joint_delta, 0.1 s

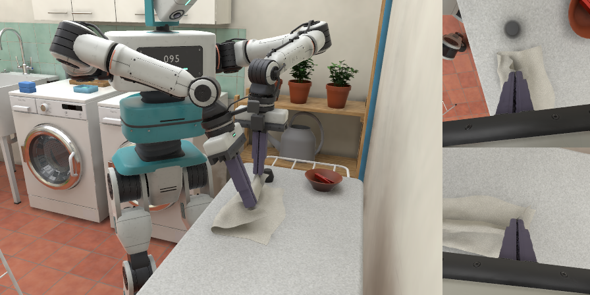R joints 106 10 -117 75 -73 48 13, 594 29 953, 28 29 -91, 73 -68 1, 2. L joints 109 33 -111 103 103 -76 21, 447 139 951, 0 0 -100, 71 71 0, 2. Torso joints 373. Camera 1225 -338 1345, -85 40 -35, 42 91 1

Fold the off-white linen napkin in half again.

R530536501557500511516499 L511489513525511492535503
